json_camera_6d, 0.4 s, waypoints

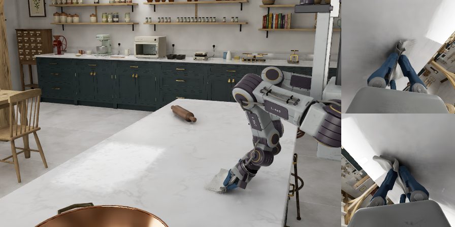R 263 238 1437, -62 67 40, 67 72 -18, 4. L 212 260 1343, -54 63 55, -67 -72 18, 2. Base. Camera 1524, 0 -97 -24
{"right": {"position": [0.263, 0.238, 1.437], "rotation": [0.409, -0.155, 0.899, 0.666, 0.724, -0.178], "gripper": 0.004}, "left": {"position": [0.212, 0.260, 1.343], "rotation": [-0.513, 0.271, -0.815, -0.666, -0.725, 0.178], "gripper": 0.002}, "base": [0.000, 0.000, 0.000]}

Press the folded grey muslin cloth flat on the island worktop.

{"right": {"position": [0.266, 0.236, 1.435], "rotation": [0.410, -0.158, 0.899, 0.664, 0.727, -0.175], "gripper": 0.017}, "left": {"position": [0.214, 0.258, 1.340], "rotation": [-0.512, 0.269, -0.816, -0.664, -0.727, 0.176], "gripper": 0.017}, "base": [0.000, 0.000, 0.000]}
